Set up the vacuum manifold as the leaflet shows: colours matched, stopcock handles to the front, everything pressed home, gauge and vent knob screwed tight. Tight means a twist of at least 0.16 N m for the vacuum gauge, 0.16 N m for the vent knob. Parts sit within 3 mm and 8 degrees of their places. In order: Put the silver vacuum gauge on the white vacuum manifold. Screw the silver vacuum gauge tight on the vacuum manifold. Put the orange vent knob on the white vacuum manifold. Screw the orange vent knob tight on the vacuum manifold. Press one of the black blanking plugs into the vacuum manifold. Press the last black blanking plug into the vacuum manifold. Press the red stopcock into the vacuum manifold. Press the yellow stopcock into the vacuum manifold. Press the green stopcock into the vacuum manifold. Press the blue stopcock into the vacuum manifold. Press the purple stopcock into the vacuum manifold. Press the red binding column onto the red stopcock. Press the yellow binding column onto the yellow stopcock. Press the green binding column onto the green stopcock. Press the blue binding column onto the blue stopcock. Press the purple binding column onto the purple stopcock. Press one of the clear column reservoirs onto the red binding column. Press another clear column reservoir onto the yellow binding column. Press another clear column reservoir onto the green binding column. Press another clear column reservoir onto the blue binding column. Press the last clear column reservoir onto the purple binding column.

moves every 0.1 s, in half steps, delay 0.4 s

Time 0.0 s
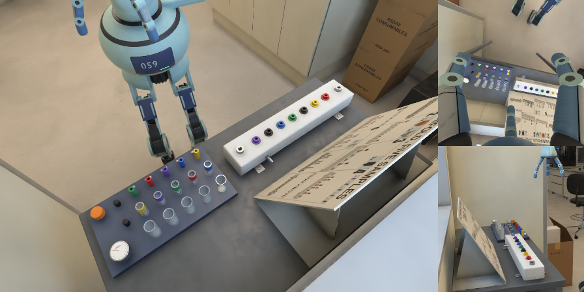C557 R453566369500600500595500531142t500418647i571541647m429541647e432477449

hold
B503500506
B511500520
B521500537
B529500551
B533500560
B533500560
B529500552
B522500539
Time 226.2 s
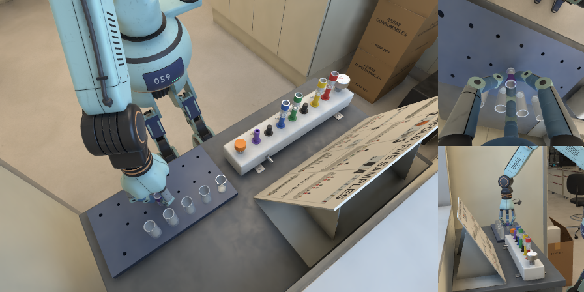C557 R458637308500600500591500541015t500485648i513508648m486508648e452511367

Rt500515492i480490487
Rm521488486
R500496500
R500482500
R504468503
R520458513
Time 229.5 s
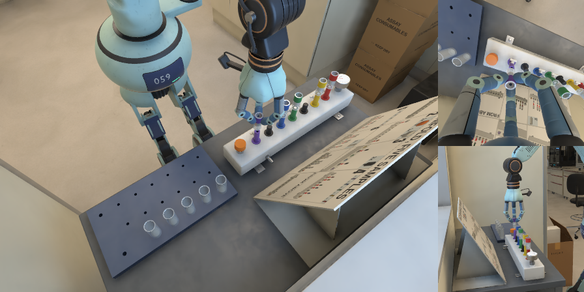C557 R517613344500600500591500541012t500486646i511506646m487507646e473496394

R500518500
R500518500
R500516500i480492488m523488485
R500512500
R500510500
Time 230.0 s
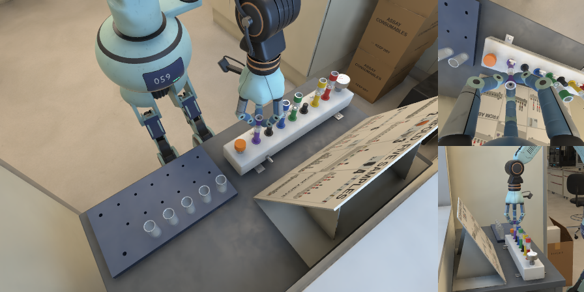C557 R518616344502600498591499541012t500486646i511507646m487507646e473496394

R500506500
R500504500
R500504500
hold
hold
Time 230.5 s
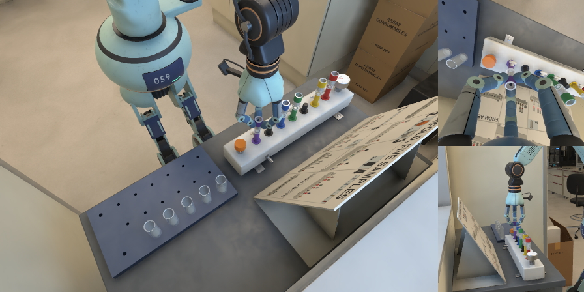C557 R518618344502600498591499541012t500486646i511506646m487507646e474496393

R500502500t499507497i489496495m512494494
Rt500499500i499500500m501500500
Rt500498500i502501500m498501500
R500502500t500496500i503502500m497502500
Rt500494500i507504500m495503500
Rt500493500i508504500m495503500
Rt500496500i505503500m497502500
R500498500t500496500i505503500m496502500
R500486500
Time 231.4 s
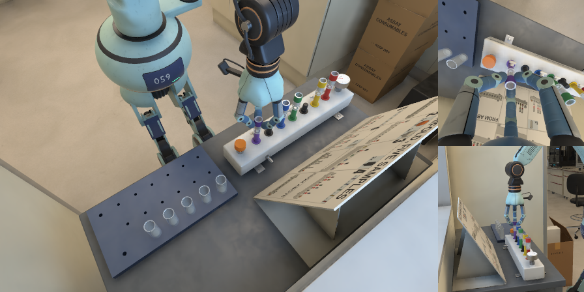C557 R518618344502600498591499541018t500483646i514508646m484509647e473496393

R500470500
R492458493
R482452482
R463464465
R442478446
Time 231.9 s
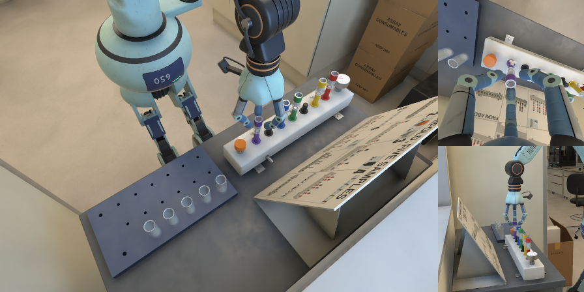C557 R518616344502600498591499541034t500476646i522513646m478512647e473496394

R431496436503500501500t500499501
R425506432
R425512432
R425516434499500503500
R427520433
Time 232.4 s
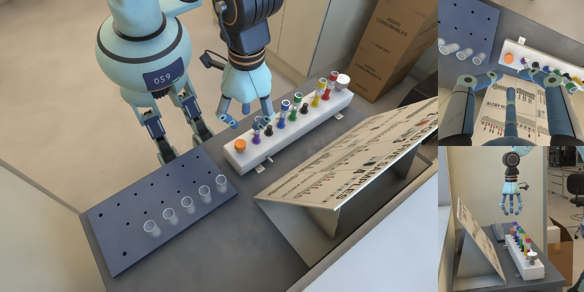C557 R507606335502600498591499541035t500475646i522513646m478513647e467493395

R429522432
R427526433
R428528435
R429530437501500502500
R429532437
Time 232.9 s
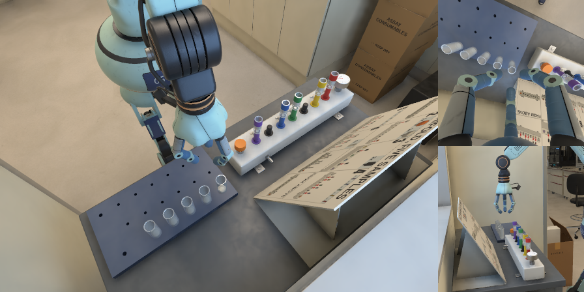C557 R487611317501600500591499541035t500474647i522513646m478513647e461497384

R438532441
R443532448
R455532458
R464530467
R477526480
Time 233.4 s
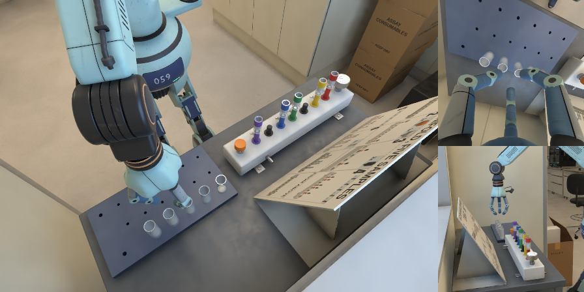C557 R467619299501600501591499541035t500474647i522513646m478513647e455507371

R489522492
R496514497
hold
R500500500
hold
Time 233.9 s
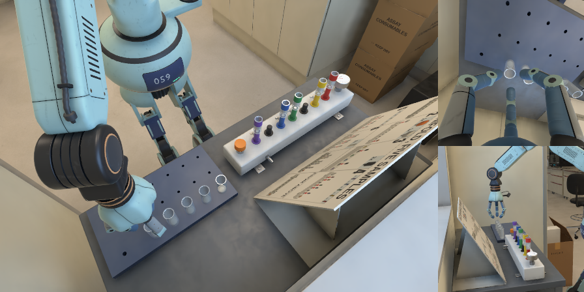C557 R457627290501600500591499541035t500474647i522513646m478513647e450516362

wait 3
R502516499
R502532499
R501534497
R500528500
R501516502
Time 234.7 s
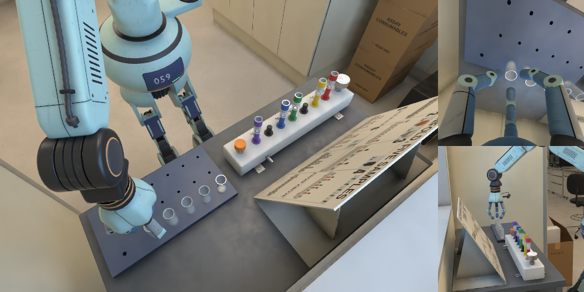C557 R457628289500600500591500541035t500474647i522513646m478513647e450517362

hold
hold
hold
Rt500506500i496498500m505498500
hold
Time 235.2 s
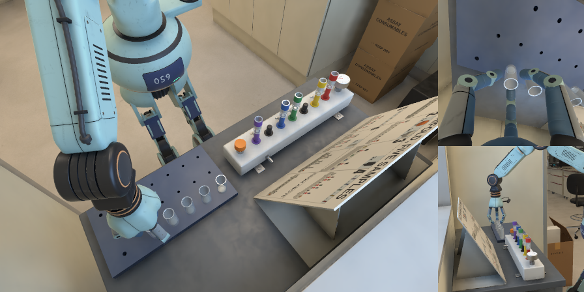C557 R457635289500600500591500541035t500474647i522513646m478513647e450521359

Rt500506500m505497500
Rt500506499i496498500m505497499
Rt500506500i496498501m505497500
Rt500505500i496498500
Rt500503498i496498498m504497498
R500502500501500502500t500509495i488493493m512493493
Rt500515491i481489488m520488487
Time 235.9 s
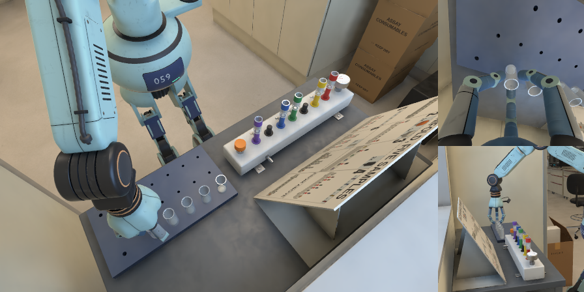C557 R457635289500600500591500541024t500482647i518511646m483510647e450521359

Rt500517491i480488488m522487486
hold
R500492500i481489489
R500476500i481490489
R498456501
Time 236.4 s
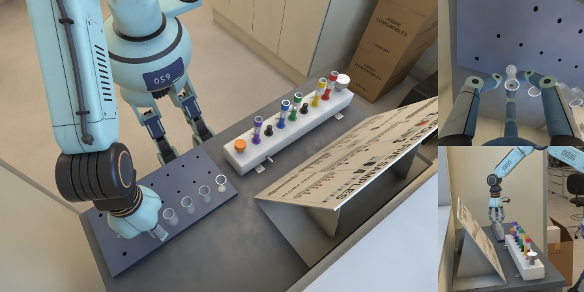C557 R457636289500600500591500541018t500484646i516509646m485509646e450521359

R498440501
R511428508
R529422524
R552430542
R569442555
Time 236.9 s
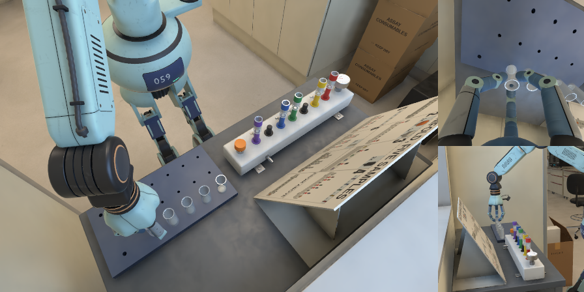C557 R457630289500600500591500541018t500485646i516509646m485509646e450518361

R577454562
R581462565
R581468565
R581474565
R584478566
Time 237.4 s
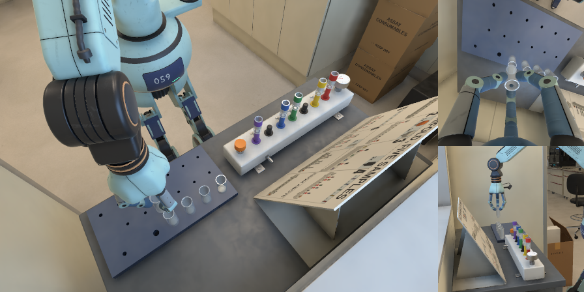C557 R467612298500600500591501541018t500485646i516509646m485509646e454506372

R585480570
R583482569
R582484567t500515492i481491489m521487486
R584484566
R584486566
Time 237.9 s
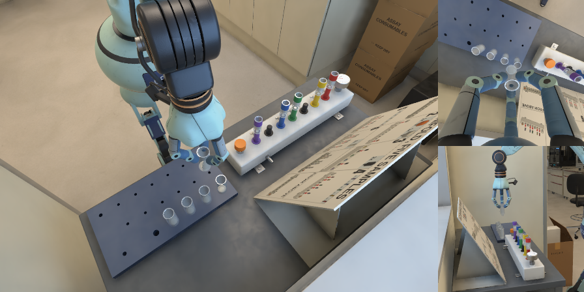C557 R490603316499600500591501541018t500485646i516509646m485509646e461497385

R582488567
R582490567
R586490567
R586492567
R585494565
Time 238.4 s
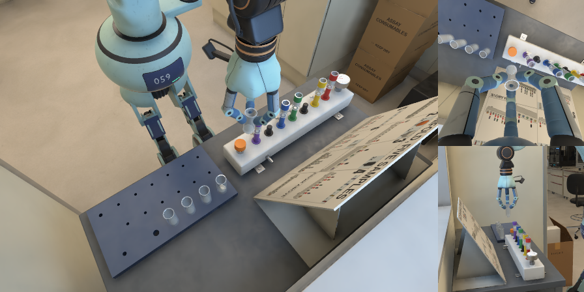C557 R513598335499600500591501541018t500485646i515509645m485509646e468493395

R585496565
R584498568
R587498569
R584500566
R577504562i481492490
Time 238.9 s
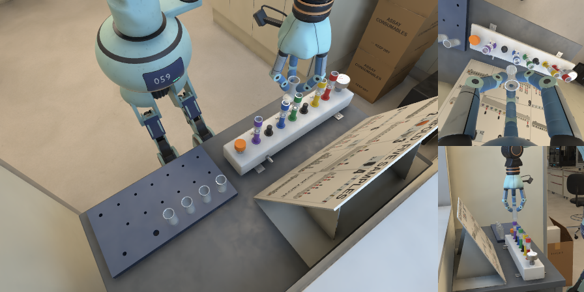C557 R537596353499600500591501541018t500485646i515509645m485509646e477494401

R567508554
R555510544
R540512532
R523516520
R511514508
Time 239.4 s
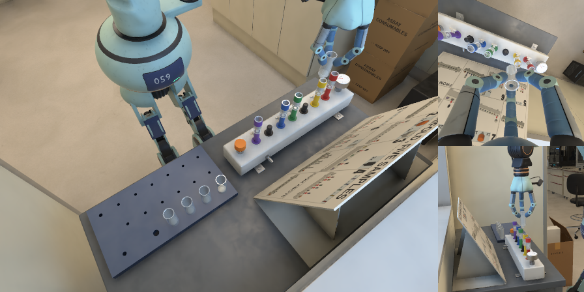C557 R560596372499600500591501541018t500485646i515509645m485509646e489499406

R504506503
hold
R500500500499500498500
hold
hold
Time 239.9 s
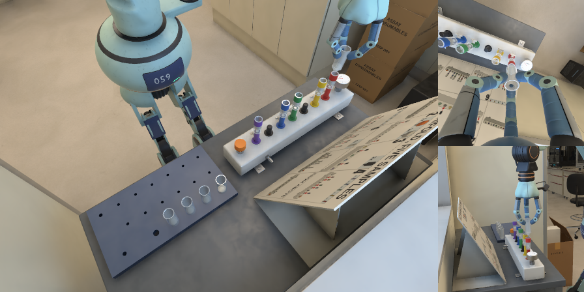C557 R570599379499600500591501541018t500485646i515509645m485509646e495503408

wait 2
R497502499499500498500
R497506499500500496500
R497508499
R497510499499500498500t499515492i481492490m522486485
R500516500
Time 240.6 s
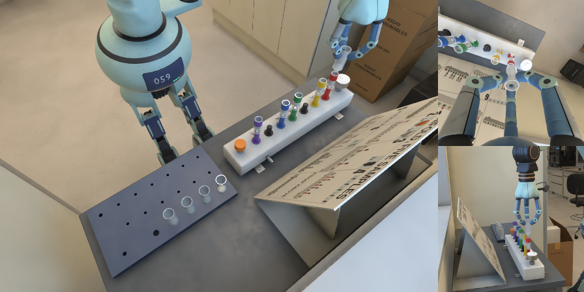C557 R570599379500600500591500541018t500485646i515509645m485509646e495503408

R500520500
R500520500
R500516500
hold
hold
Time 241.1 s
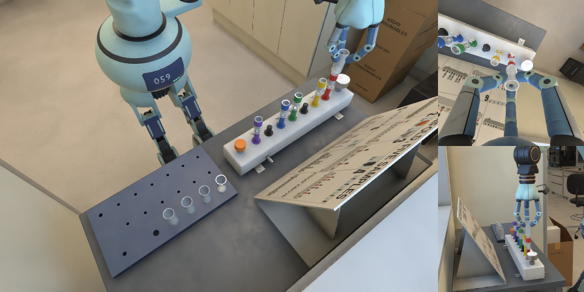C557 R570602379503600499591498541018t500485646i515509645m485508646e494503408

R500506500
R500504500
Rt499514493
hold
hold
R500504500t499507497i490496496m512493494
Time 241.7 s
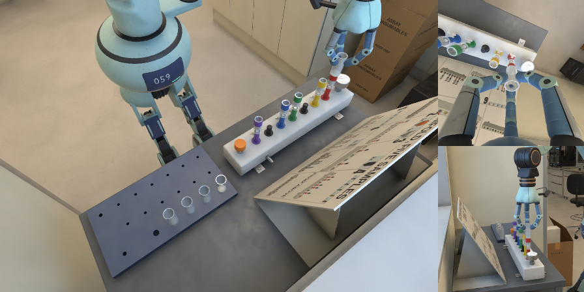C557 R569604379503600499591498541018t500485646i515509645m484509646e495503408

R500502500t500501500i499500500m501500500
Rt500498500i502501500m498501500
Rt500496500i504502500m497502500
Rt500492500i506503500m495503500
Rt500492500i507503501m495503500
Ri503501501m497502500
R500496500
R502484499
R499468498t500500501
R490454494
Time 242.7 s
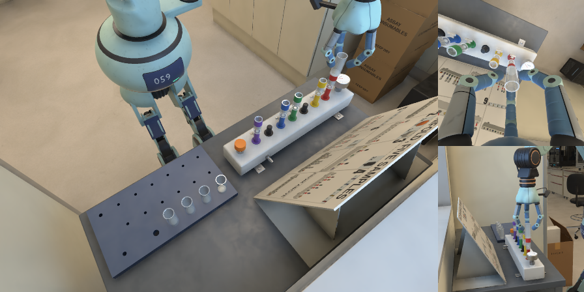C557 R569605379503600499591498541034t500476646i522513646m478512646e495503408

R478448482
R456458464501500502500
R434474448
R422490436
R418502433
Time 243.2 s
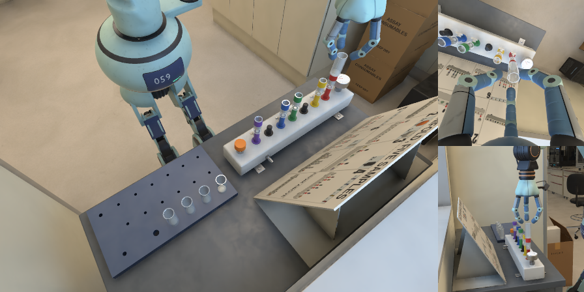C557 R568596378503600499591498541035t500475647i522513647m478513646e493501408

R417508431
R418512433
R418516433499500503500
R418520433
R418524433
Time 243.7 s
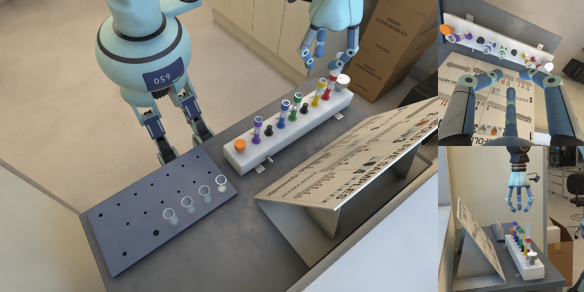C557 R549592362502600500591498541035t500475647i522513647m478513646e481494405

R421524434
R421526434
R420528437
R422530436499500503500
R422530436
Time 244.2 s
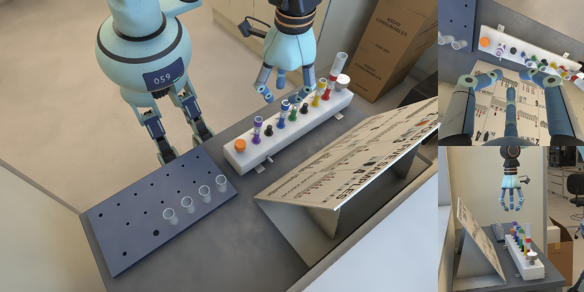C557 R526598344502600500591498541035t500475647i522513647m478513646e472493399

R421534434
R422534436
R423536438
R425536437
R423538438
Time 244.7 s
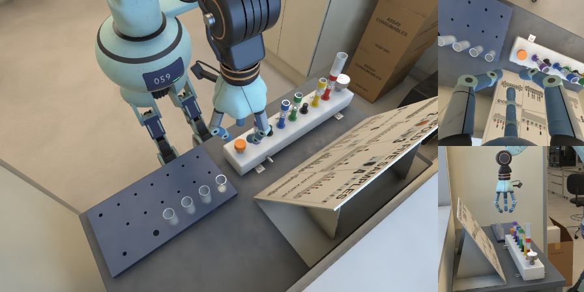C557 R504606326501600500591499541035t500475647i522513647m478513646e467495390

R424538439499500503500
R428538444
R434538448
R448536458
R460534468
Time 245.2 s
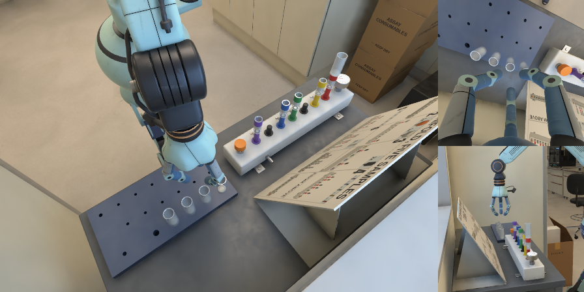C557 R482616309501600500591499541035t500475647i522513647m478513646e461503377

R477528480
R488524488
R496512495
hold
hold
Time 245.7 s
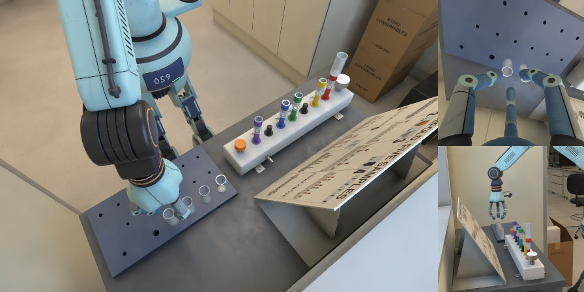C557 R467626297500600500591500541035t500475647i522513647m478513646e455512367

hold
hold
R500502500
hold
R500500500
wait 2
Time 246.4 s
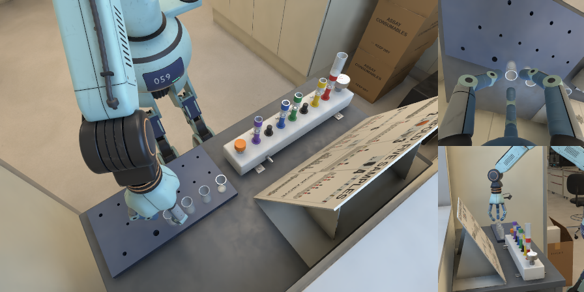C557 R466628296500600500591500541035t500475647i522513647m478513646e454514365

R500516500
R500532500
R502536499
R502526499
R500514500
hold
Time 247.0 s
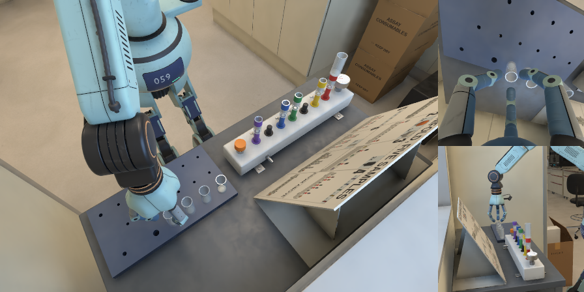C557 R466631296500600500591500541035t500475647i522513647m478513646e454515364

hold
Rt500506500i496497500m504498500
hold
Rt500506500i496497500m504498500
Rt500506500i495498500m504498500
Rt500506500i495498500m504498500
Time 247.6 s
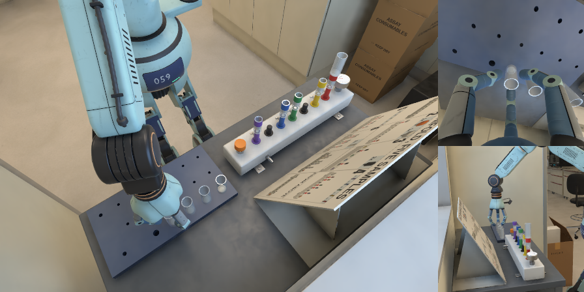C557 R466635296500600500591500541034t500475647i522513647m478513646e455518362

Rt500506500i495498500m504497500
Rt500504498i495497498m504497498
R501502502t500510494i487492492m513492493
Rt500516490i480488486m520488487
Rt500517490i479487486m522488486
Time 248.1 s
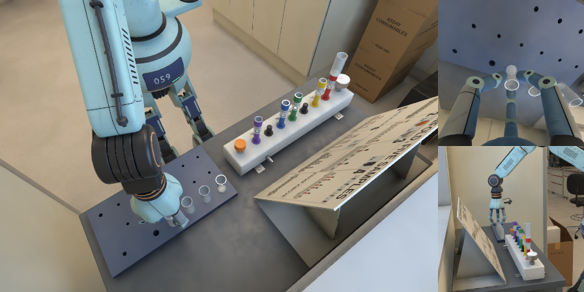C557 R466635296500600500591500541021t500484648i516510647m483510647e455518362

Ri480488487
Rt500516492i480489488
hold
hold
R500484500
